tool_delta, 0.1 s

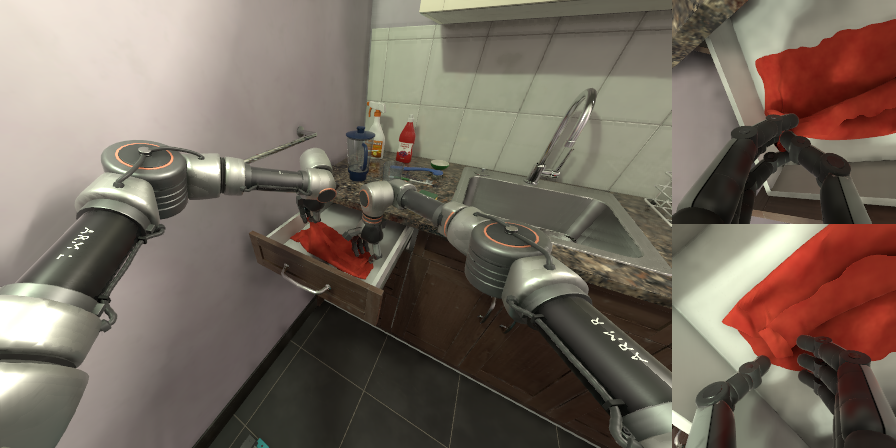R 105 539 557, -2 100 4, -52 -4 85, 30, tips 0 -25 145, 23 23 147, 0 23 147, -23 23 146. L -88 443 644, -15 93 34, 51 37 -77, 0, tips 0 5 144, 23 6 144, 0 -11 149, -23 5 144. Base. Head 9 36. Camera 623, 0 59 81, 100 0 0

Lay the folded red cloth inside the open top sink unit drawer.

R515493499501500491495t500502500i500498500m500498500r500498500 L500500500t500490495i500500500m500515494r500501500 B500500500
